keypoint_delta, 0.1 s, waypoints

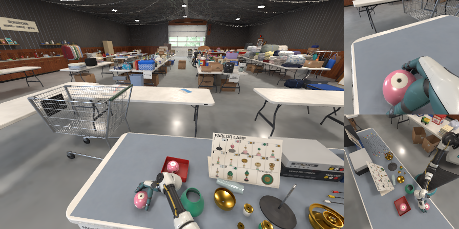R -165 751 416, -50 77 -41, -63 1 78, 96, tips 15 -12 123, 21 104 125, 4 106 125, -13 107 122, -28 105 102. Base. Camera 1530, 0 47 88, 100 0 0

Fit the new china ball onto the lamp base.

R500500499494500509507500494t500509501i500495500m500495500r500495500l501497502 B499500500
